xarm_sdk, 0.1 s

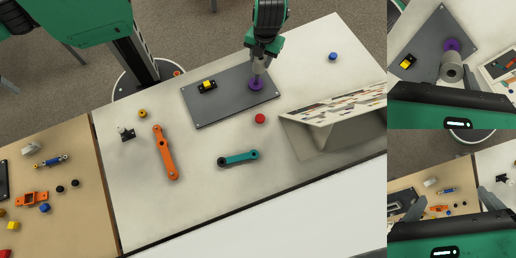R 399 -290 320, 0 0 -100, 0 100 0, 110. L 445 547 174, 1 0 -100, 71 71 1, 46. Camera 899 310 891, -36 -5 -93, 23 96 -14
right.set_servo_cartesian([398.9, -290.3, 320.5, -179.9, -0.1, 180.0])
right.set_gripper_position(850)
left.set_servo_cartesian([445.2, 547.4, 174.5, 179.7, 0.3, 134.9])
left.set_gripper_position(353)

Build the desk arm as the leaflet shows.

right.set_servo_cartesian([398.8, -290.6, 320.4, -179.9, -0.1, 180.0])
left.set_servo_cartesian([445.4, 547.6, 169.2, 179.7, 0.3, 134.9])
left.set_gripper_position(275)
